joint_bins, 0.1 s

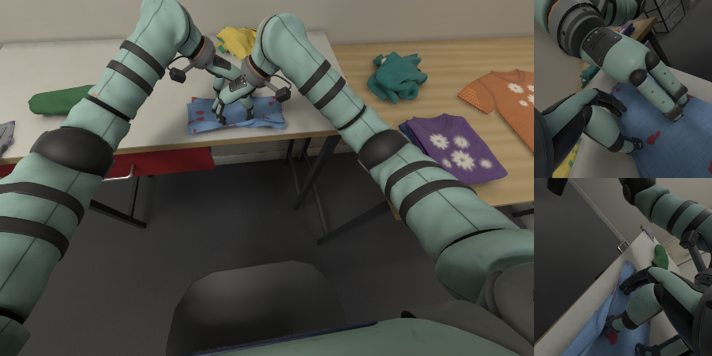R joints 70 24 -30 84 107 -104 -2, 545 8 863, 0 1 -100, 1 100 1, 50, tips 12 7 105, 18 70 105, 3 70 105. L joints 80 22 -32 59 111 -100 -20, 615 7 863, 0 -2 -100, 1 100 -2, 50, tips 12 -8 104, 18 -70 105, 3 -70 105. Torso joints 155. Base. Head -8 50. Camera 189 -11 1245, 43 -9 -90, -13 -99 3

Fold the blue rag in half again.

128 128 128 128 128 128 128 103 128 137 126 128 122 127 128 125 127 128 128 128 128 128 128 128 101 128 122 127 128 132 128 128 130 128 128 128 128 128 128 128
